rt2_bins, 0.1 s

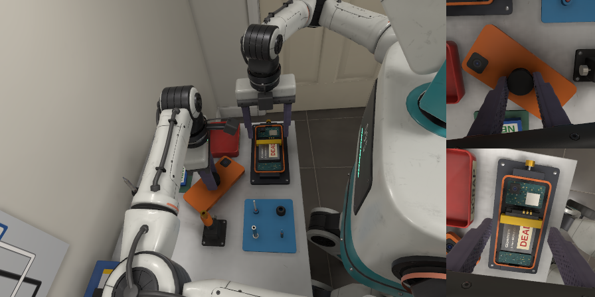R 346 -155 80, 0 0 -100, -96 -28 0, 82. L 452 7 53, 0 0 -100, -39 92 0, 37. Base. Camera 206 285 601, 36 -53 -77, -92 -35 -18

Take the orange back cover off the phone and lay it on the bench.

0 129 127 121 128 128 128 91 128 128 125 128 128 128 255 128 128 128
